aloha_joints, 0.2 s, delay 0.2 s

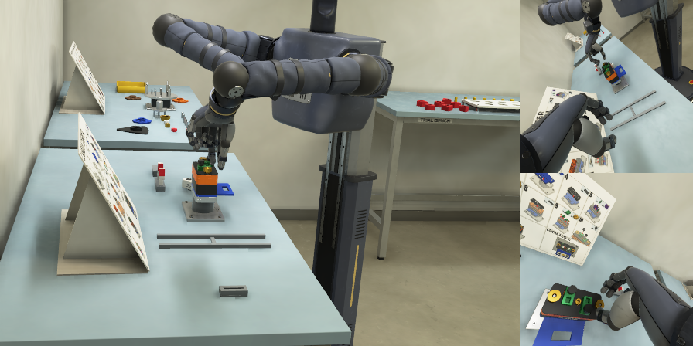R joints 102 10 -105 121 77 -106 153, 400 -41 1029, 0 0 -100, 72 -70 0, 26, tips 15 26 124, 23 68 125, 6 67 125, -10 41 66, -21 39 59. L joints 100 42 -105 56 138 -92 -98, 581 290 1088, 0 0 -100, 34 94 0, 26, tips 14 -26 124, 24 -67 125, 6 -67 125, -10 -40 66, -22 -39 60. Torso joints 751. Base. Camera 1466 1550 1490, -60 -76 -27, -79 60 8
[1.753, 0.737, -1.838, 0.979, 2.404, -1.611, -1.703, 0.27, 0.014, -0.026, 0.124, 0.024, -0.067, 0.125, 0.006, -0.067, 0.125, -0.010, -0.040, 0.066, -0.022, -0.039, 0.060, 1.779, 0.180, -1.839, 2.120, 1.343, -1.854, 2.678, 0.28, 0.015, 0.026, 0.124, 0.023, 0.068, 0.125, 0.006, 0.067, 0.125, -0.010, 0.041, 0.066, -0.021, 0.039, 0.059, 0.751, 0.000, 0.000, 0.000]

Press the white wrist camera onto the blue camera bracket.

[1.752, 0.735, -1.839, 0.978, 2.404, -1.611, -1.703, 0.27, 0.014, -0.026, 0.124, 0.024, -0.067, 0.125, 0.006, -0.067, 0.125, -0.010, -0.040, 0.066, -0.021, -0.039, 0.060, 1.797, 0.177, -1.852, 2.121, 1.178, -1.711, 2.359, 0.28, 0.015, 0.026, 0.124, 0.023, 0.068, 0.125, 0.006, 0.067, 0.125, -0.010, 0.041, 0.065, -0.021, 0.039, 0.059, 0.751, 0.000, 0.000, 0.000]
